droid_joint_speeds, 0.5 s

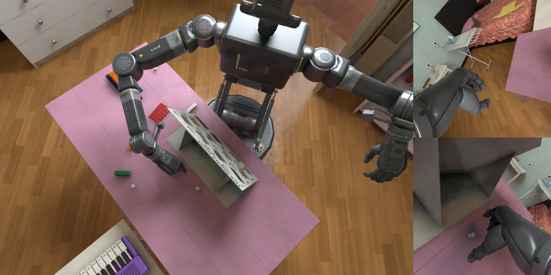R joints 76 51 -81 87 108 -59 -57, 505 -197 62, 0 0 -100, 13 99 0, 71, tips 15 -12 123, 15 104 124, 6 43 74, -10 40 66, -22 39 59. L joints 94 80 -39 112 81 -108 39, 391 429 408, 0 -1 -100, -97 -25 0, 26, tips 15 -26 124, 21 -67 126, 4 -67 125, -12 -68 122, -28 -70 109. Torso joints 220. Base. Camera 776 15 1223, -35 -10 -93, -33 94 3

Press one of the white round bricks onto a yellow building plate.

[-0.04, 0.00, 0.00, -0.01, -0.01, 0.02, -0.03, 0.31, 0.000, 0.007, 0.001, 0.000, -0.012, 0.001, 0.000, 0.000, 0.000, 0.000, 0.000, 0.000, 0.000, 0.000, 0.000, 0.00, 0.00, 0.00, 0.00, 0.00, 0.00, 0.00, 0.73, 0.000, 0.000, 0.000, 0.000, 0.000, 0.000, 0.000, 0.000, 0.000, 0.000, 0.000, 0.000, 0.000, 0.000, 0.000, 0.000, 0.000, 0.000, 0.000]
